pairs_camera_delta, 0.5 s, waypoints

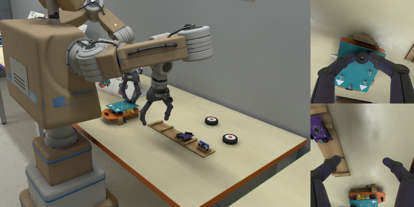R 2 63 1177, -8 87 49, -88 17 -45, 80, tips 0 -49 146, 0 48 147. L -116 -17 1434, -2 92 39, 85 22 -49, 20, tips 0 18 145, 0 -18 146. Base. Camera 613, 1 -92 -38

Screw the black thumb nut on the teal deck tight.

R: position x=-1 y=+0 z=+1 grip=+1 thumb thumb_x=+0 thumb_y=+0 thumb_z=+0 index index_x=+0 index_y=+0 index_z=+0 | L: position x=+0 y=+0 z=-1 rotation rx=-1.2 ry=+61.1 rz=+25.5 grip=-15 thumb thumb_x=+0 thumb_y=-9 thumb_z=-3 index index_x=+0 index_y=+12 index_z=-5
